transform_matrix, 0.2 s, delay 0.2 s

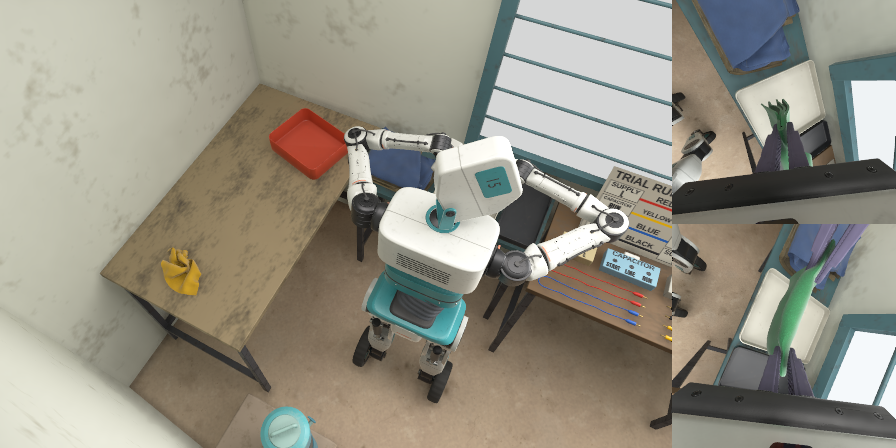R 454 -104 1051, 37 21 -90, 88 23 42, 12. L 452 55 1050, 38 -21 -90, 88 -22 42, 11. Base. Camera -754 -121 2596, 45 26 -85, 45 -89 -4
right matrix: -0.301 0.878 0.373 0.454 0.949 0.234 0.213 -0.104 0.099 0.418 -0.903 1.051; gripper: 0.012
left matrix: 0.291 0.878 0.379 0.452 0.951 -0.224 -0.212 0.055 -0.101 0.422 -0.901 1.050; gripper: 0.011
base: 0.000 0.000 0.000

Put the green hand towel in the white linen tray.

right matrix: -0.292 0.880 0.374 0.454 0.951 0.227 0.208 -0.104 0.098 0.417 -0.904 1.052; gripper: 0.006
left matrix: 0.294 0.878 0.379 0.453 0.951 -0.229 -0.207 0.057 -0.095 0.421 -0.902 1.050; gripper: 0.005
base: -0.002 0.000 -0.014
